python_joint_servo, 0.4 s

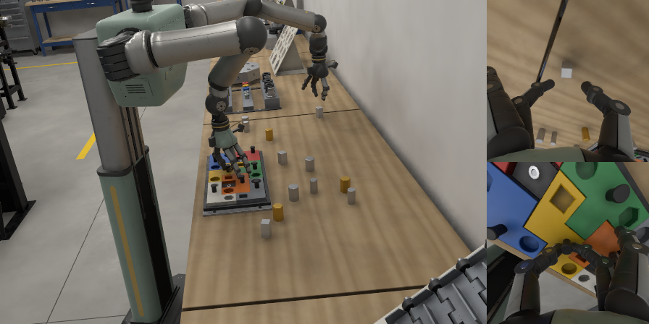R joints 98 -8 -126 126 -54 -17 -112, 263 9 49, 3 2 -100, 86 -52 2, 7, tips 0 -15 143, 23 78 145, 0 10 145, -23 77 145. L joints 100 58 -130 57 -66 21 -143, 537 609 105, 0 0 -100, 57 -82 0, 42, tips 0 31 145, 23 -103 129, 0 -29 146, -23 -103 129. Torso joints 829. Base. Camera 694 -1444 772, -23 88 -42, 97 21 -9
right.servo_j([1.713, -0.133, -2.202, 2.207, -0.950, -0.291, -1.954])
right.gripper.move(0.007)
right.move_thumb(0.000, -0.015, 0.143)
right.move_index(0.023, 0.078, 0.145)
right.move_middle(0.000, 0.010, 0.145)
right.move_ring(-0.023, 0.077, 0.145)
left.servo_j([1.743, 1.009, -2.261, 0.994, -1.150, 0.365, -2.504])
left.gripper.move(0.042)
left.move_thumb(0.000, 0.031, 0.145)
left.move_index(0.023, -0.103, 0.129)
left.move_middle(0.000, -0.029, 0.146)
left.move_ring(-0.023, -0.103, 0.129)
torso.move(0.829)
base.move(0.000, 0.000, 0.000)

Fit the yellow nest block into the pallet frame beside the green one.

right.servo_j([1.711, -0.131, -2.204, 2.208, -0.948, -0.293, -1.956])
right.gripper.move(0.031)
right.move_thumb(0.000, -0.030, 0.143)
right.move_middle(0.000, 0.021, 0.144)
left.move_thumb(0.000, 0.031, 0.144)
left.move_middle(0.000, -0.030, 0.146)
